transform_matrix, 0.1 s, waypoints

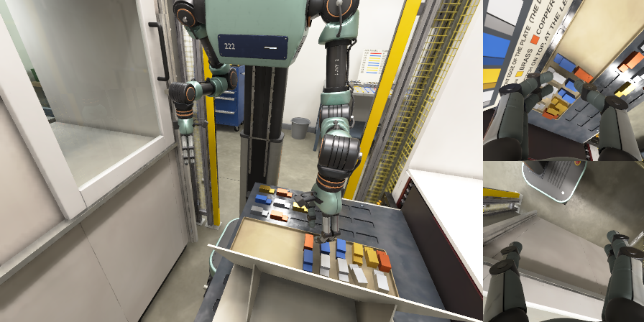R 207 -222 193, 0 0 -100, 85 52 0, 126, tips 0 -75 146, 12 74 147, -12 74 147. L 427 291 166, 0 0 -100, -84 -54 0, 32, tips 0 25 146, 12 -24 146, -12 -24 147. Base. Camera 888 231 620, -82 -27 -51, -33 94 2
right matrix: -0.525 0.851 0.003 0.207 0.851 0.525 -0.003 -0.222 -0.004 0.002 -1.000 0.193; gripper: 0.126; thumb: 0.000 -0.075 0.146; index: 0.012 0.074 0.147; middle: -0.012 0.074 0.147
left matrix: 0.541 -0.841 0.000 0.427 -0.841 -0.541 0.000 0.291 0.000 0.000 -1.000 0.166; gripper: 0.032; thumb: 0.000 0.025 0.146; index: 0.012 -0.024 0.146; middle: -0.012 -0.024 0.147
base: 0.000 0.000 0.000

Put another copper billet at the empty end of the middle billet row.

right matrix: -0.525 0.851 0.003 0.206 0.851 0.525 -0.003 -0.222 -0.004 0.001 -1.000 0.193
left matrix: 0.951 -0.309 0.006 0.383 -0.309 -0.951 -0.002 0.287 0.006 0.001 -1.000 0.104; thumb: 0.000 0.024 0.145; index: 0.012 -0.023 0.146; middle: -0.012 -0.023 0.147
base: 0.000 0.000 0.001
